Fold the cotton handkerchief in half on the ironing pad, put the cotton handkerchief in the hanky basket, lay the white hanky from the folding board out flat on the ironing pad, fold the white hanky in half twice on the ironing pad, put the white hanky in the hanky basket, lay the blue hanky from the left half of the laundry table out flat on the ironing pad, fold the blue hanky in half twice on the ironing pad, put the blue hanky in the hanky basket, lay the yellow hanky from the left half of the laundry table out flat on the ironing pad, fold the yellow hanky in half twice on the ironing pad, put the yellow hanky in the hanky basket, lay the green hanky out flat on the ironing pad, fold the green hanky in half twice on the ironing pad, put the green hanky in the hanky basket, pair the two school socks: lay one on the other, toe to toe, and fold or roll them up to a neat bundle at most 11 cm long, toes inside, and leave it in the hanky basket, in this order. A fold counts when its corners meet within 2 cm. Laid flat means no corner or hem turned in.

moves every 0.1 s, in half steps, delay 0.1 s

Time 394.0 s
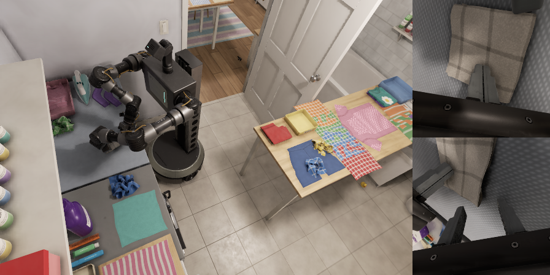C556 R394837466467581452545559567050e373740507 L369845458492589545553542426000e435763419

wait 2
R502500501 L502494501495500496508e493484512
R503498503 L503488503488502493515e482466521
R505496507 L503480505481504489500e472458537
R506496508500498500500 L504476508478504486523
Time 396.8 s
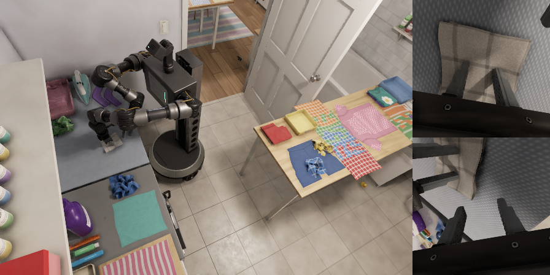C556 R399835471468581450543559568050e377738507 L375846464515599508554499416038e421753444

B493500500
B492500500
B491500500
B490500500
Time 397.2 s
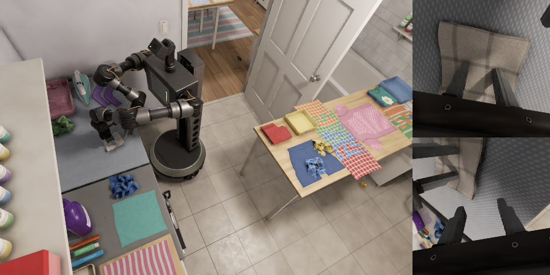C556 R402835473468581450543559568050e379738509 L378846467515599508554499416038e423753446

B490500500
B489500500
B489500500
B489500500
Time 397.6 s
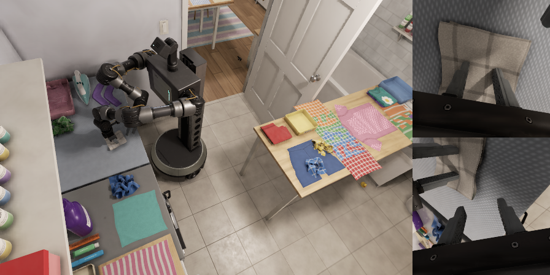C556 R405835476468581450543559568050e383738512 L381846469515599508554499416038e426753449

B490500500
B490500500
B491500500
B491500500
